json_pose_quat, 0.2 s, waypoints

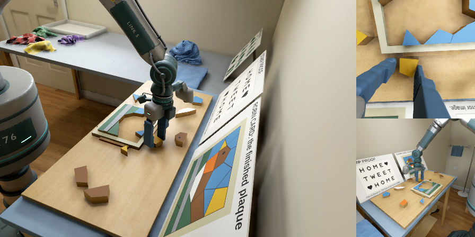R 539 299 41, 0 0 -100, 9 100 0, 46. Camera 887 -199 554, -41 71 -58, 83 55 9
{"arm": {"position": [0.539, 0.299, 0.041], "rotation": [0.001, -0.046, -0.999, 0.001], "gripper": 0.046}}

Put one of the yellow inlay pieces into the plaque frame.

{"arm": {"position": [0.539, 0.298, 0.035], "rotation": [0.000, -0.046, -0.999, 0.001]}}
